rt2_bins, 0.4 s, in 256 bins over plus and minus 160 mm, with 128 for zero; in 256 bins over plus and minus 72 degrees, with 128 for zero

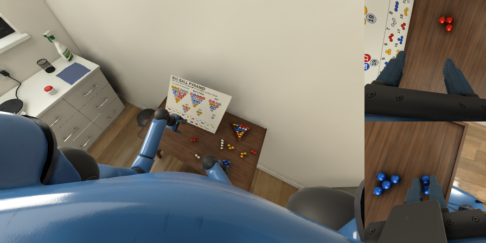R 231 -239 34, -8 -61 -79, -98 -9 17, 17. L 472 72 119, 21 -42 -88, -92 22 -32, 68. Base. Head 9 62. Camera 94 10 903, 47 7 -88, 15 -99 0

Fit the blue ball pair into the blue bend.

0 162 126 161 135 144 157 255 128 128 128 128 128 128 71 128 128 128 128 128
